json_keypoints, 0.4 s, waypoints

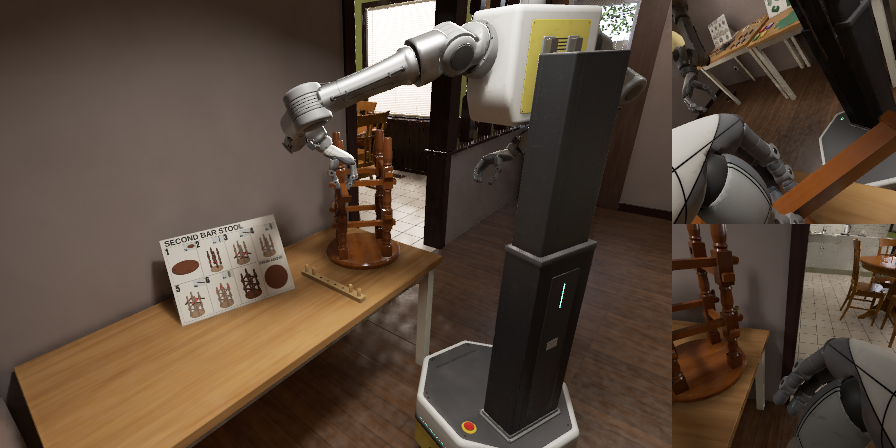R 390 -259 928, -9 50 -86, 99 17 0, 44, tips 14 21 134, 25 81 136, 6 81 135, -12 81 131. L 430 372 1003, 0 0 -100, 41 91 0, 14, tips 15 -31 133, 25 -62 135, 6 -61 135, -11 -61 131. Base. Camera -745 968 1411, 83 -39 -39, -44 -89 -4
{"right": {"points": [400.6, -319.0, 1031.7, 358.7, -264.8, 928.1, 421.4, -253.8, 928.1], "thumb": [13.7, 20.7, 133.9], "index": [25.3, 80.7, 135.6], "middle": [6.1, 80.5, 135.2], "ring": [-11.5, 81.2, 131.2]}, "left": {"points": [429.8, 372.4, 1122.8, 436.9, 387.5, 1002.8, 423.0, 356.4, 1002.9], "thumb": [15.5, -31.3, 133.4], "index": [24.6, -61.7, 135.1], "middle": [6.3, -61.5, 135.1], "ring": [-11.3, -61.2, 131.2]}, "base": [0.0, 0.0, 0.000]}

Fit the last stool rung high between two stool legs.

{"right": {"points": [400.6, -319.0, 1031.6, 358.6, -264.8, 928.1, 421.7, -253.8, 928.0], "thumb": [13.8, 20.3, 133.9], "index": [24.7, 80.6, 135.9]}, "left": {"points": [437.1, 372.1, 1123.4, 440.4, 378.7, 1003.2, 431.9, 360.6, 1003.6], "thumb": [6.5, -59.7, 122.6], "index": [22.9, -47.0, 129.3], "middle": [5.9, -52.7, 131.1], "ring": [-11.1, -57.8, 129.9]}}
